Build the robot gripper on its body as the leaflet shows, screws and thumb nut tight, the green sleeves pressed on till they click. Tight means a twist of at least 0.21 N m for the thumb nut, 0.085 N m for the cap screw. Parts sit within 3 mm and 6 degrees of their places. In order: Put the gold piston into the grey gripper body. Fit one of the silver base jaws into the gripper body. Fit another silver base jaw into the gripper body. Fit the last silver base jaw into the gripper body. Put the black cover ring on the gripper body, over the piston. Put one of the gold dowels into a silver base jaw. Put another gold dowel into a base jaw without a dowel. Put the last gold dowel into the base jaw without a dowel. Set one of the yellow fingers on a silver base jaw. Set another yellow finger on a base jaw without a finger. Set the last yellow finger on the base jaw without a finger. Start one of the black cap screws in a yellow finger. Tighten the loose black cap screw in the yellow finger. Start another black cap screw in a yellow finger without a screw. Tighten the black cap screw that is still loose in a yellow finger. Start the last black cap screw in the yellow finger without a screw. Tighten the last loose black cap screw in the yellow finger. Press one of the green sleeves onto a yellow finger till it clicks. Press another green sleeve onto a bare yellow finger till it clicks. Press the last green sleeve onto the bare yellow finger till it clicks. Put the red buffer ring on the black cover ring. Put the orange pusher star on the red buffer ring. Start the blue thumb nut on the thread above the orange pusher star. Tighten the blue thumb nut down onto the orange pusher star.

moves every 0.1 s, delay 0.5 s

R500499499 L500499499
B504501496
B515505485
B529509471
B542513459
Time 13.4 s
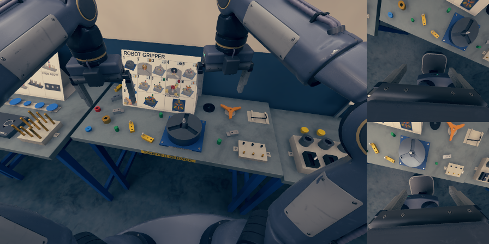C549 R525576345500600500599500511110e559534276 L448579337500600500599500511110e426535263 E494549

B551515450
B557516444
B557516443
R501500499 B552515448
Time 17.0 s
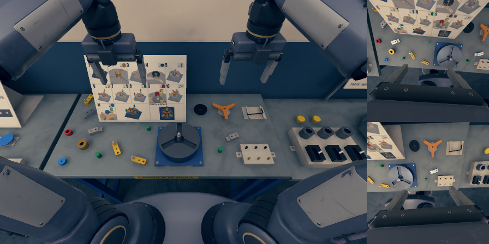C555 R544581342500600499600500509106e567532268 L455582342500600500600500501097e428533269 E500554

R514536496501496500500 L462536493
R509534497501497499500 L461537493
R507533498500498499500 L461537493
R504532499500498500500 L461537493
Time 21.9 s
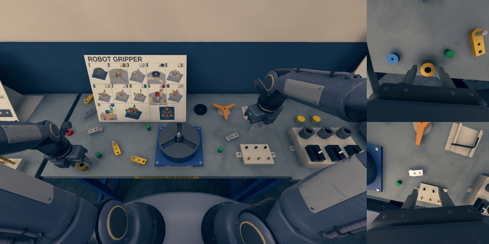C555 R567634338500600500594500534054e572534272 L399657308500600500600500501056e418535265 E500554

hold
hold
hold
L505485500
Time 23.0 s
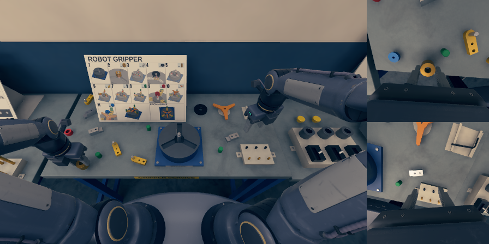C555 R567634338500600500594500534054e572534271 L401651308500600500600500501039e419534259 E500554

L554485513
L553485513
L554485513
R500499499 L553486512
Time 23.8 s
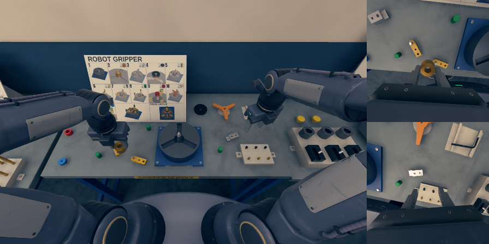C555 R567634338500600500594500534054e572534272 L443636319499600500600501501039e421534258 E500554

L553486512
L551487511
L540495509
L528504506
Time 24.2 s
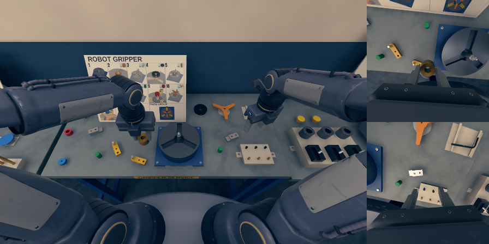C555 R567634338500600500594500534054e572534271 L465630325500600500600500501039e426533269 E500554

L514506503
L503504500
hold
hold
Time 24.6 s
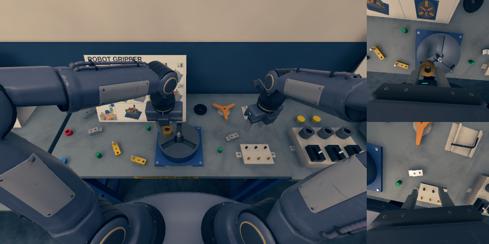C555 R567634338500600500594500534054e572534271 L487625330500600499600500501039e436534280 E500554

hold
hold
hold
L499499499
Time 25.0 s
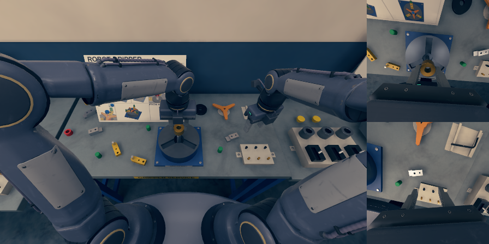C555 R567634338500600500594500534054e572534271 L494627332500600500600500501039e441535285 E500554

hold
L499500499
hold
L499499499
hold
L499500499
L500504499
L500510499
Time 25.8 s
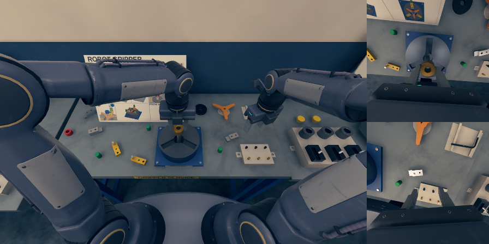C555 R567634338500600500594500534054e572534271 L494627332500600500600500501039e441535285 E500554

L499514499
L499515499
L500516499
L499517499
L499516499
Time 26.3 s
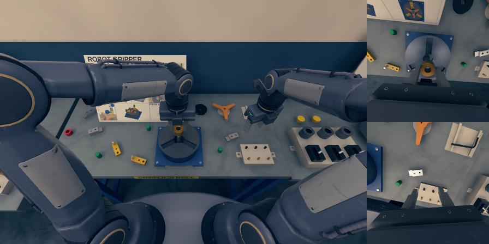C555 R567634338500600500594500534054e572534271 L494629332500600500600500501039e441535285 E500554

L499516499
L500516499
L500514498
L500510498
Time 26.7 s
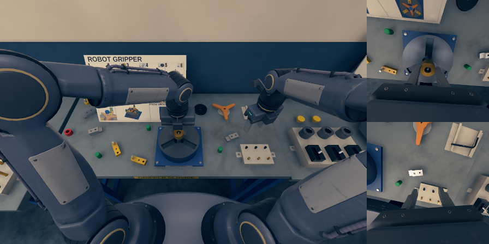C555 R567634338500600500594500534054e572534271 L494636332500600500600500500039e443537288 E500554

L499507498501500500510
L499502498500500500509
hold
hold
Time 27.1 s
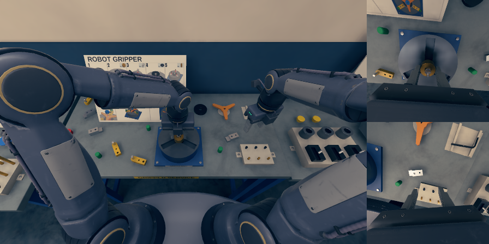C555 R567634338500600500594500534054e572534271 L494643333500600500600500501039e445538292 E500554

hold
hold
L500500500
hold
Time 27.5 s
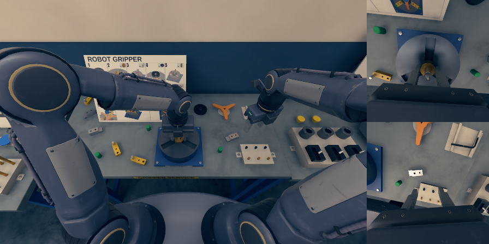C555 R567634338500600500594500534054e572534271 L494646332500600500600500501039e446539293 E500554

hold
hold
L499485499
L497469499500501500500
L489458501501504499500
